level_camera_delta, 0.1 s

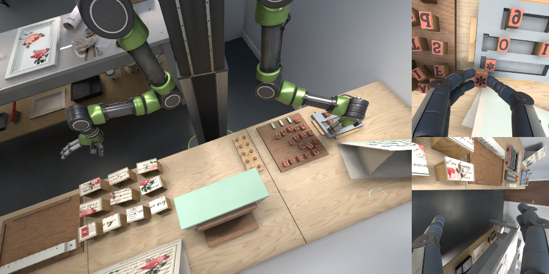R -624 717 306, -67 65 -36, -57 -76 -31, 126, tips 0 -75 146, 12 74 147, -12 74 147. L 583 868 455, -3 100 5, 94 1 35, 17, tips 0 18 145, 12 -16 147, -12 -17 146. Base. Camera 1799, -9 89 45, 100 10 0

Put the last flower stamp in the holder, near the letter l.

R500500500i500500500m500500500 L567500532500500499486t500492497i500507498m500507498 B500500500
